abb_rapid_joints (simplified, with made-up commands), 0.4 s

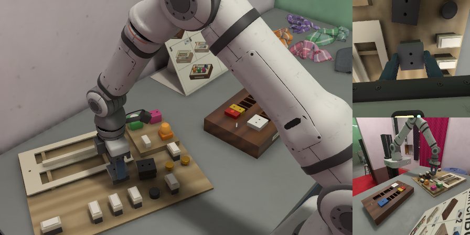R joints -14 45 102 0 33 -62, 588 128 73, 0 0 -100, -97 25 0, 44. Torso joints 554. Base. Camera -36 465 788, 59 -51 -62, -66 -75 -1
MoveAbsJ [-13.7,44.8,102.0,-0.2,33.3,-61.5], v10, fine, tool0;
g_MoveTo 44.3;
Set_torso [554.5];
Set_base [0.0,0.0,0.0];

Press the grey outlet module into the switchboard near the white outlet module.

MoveAbsJ [-4.2,39.0,108.4,0.1,33.2,-75.4], v300, fine, tool0;
g_MoveTo 32.4;
Set_base [-0.2,0.0,0.0];
